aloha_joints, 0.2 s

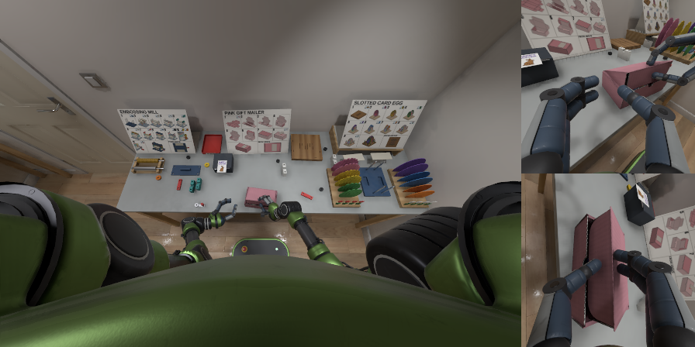R joints -23 -18 86 29 -60 -12, 370 -5 99, 60 57 -56, 70 -5 71, 18, tips 0 -18 144, 12 16 146, -12 19 146. L joints 41 -9 55 61 -103 -43, 355 158 114, 76 -61 -22, -62 -78 -1, 26, tips 0 22 146, 12 -21 146, -12 -21 147. Torso joints 844. Base. Head 0 64. Camera 93 0 1048, 43 0 -90, 0 -100 0
[0.714, -0.161, 0.957, 1.066, -1.802, -0.747, 0.21, 0.000, 0.022, 0.146, 0.012, -0.021, 0.146, -0.012, -0.021, 0.147, -0.397, -0.317, 1.502, 0.514, -1.039, -0.215, 0.15, 0.000, -0.018, 0.144, 0.012, 0.016, 0.146, -0.012, 0.019, 0.146, 0.844, 0.000, 0.000, 0.000, -0.001, 1.122]

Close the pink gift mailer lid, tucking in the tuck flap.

[0.714, -0.161, 0.957, 1.066, -1.802, -0.747, 0.21, 0.000, 0.022, 0.146, 0.012, -0.021, 0.146, -0.012, -0.021, 0.147, -0.429, -0.328, 1.470, 0.504, -0.944, -0.223, 0.13, 0.000, -0.017, 0.144, 0.012, 0.016, 0.146, -0.012, 0.017, 0.145, 0.844, 0.000, 0.000, 0.000, 0.000, 1.122]
